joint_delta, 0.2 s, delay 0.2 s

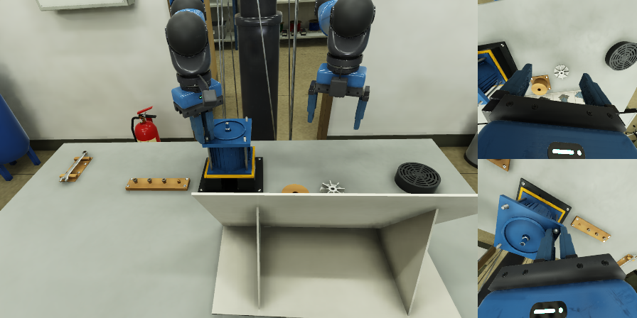R joints -11 12 89 0 -102 153, 504 -132 164, 0 0 -100, 61 -79 0, 15. L joints -7 5 101 0 -105 -13, 459 171 169, 0 0 -100, 34 94 0, 94. Torso joints 840. Camera 1042 -4 525, -78 -7 -63, -5 100 -6

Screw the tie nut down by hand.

R500498501499502497501 L500500501500500500500
